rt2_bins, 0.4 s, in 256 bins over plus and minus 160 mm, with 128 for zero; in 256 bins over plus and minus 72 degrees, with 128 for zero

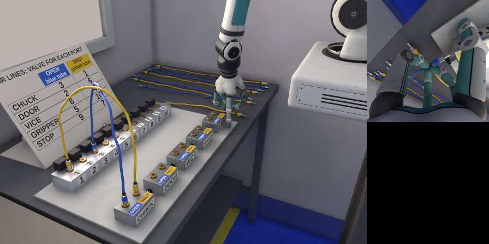R 430 -161 902, 0 -23 -97, 100 1 0, 4, tips 0 -9 133, 90 -29 145, 6 8 133, -7 9 134, -90 -29 145. Base. Camera 54 900 1442, 42 -77 -47, -88 -47 -1

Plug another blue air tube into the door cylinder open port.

0 128 136 129 130 128 128 255 128 127 129 132 126 127 128 129 129 128 128 129 124 127 126 128 128 128
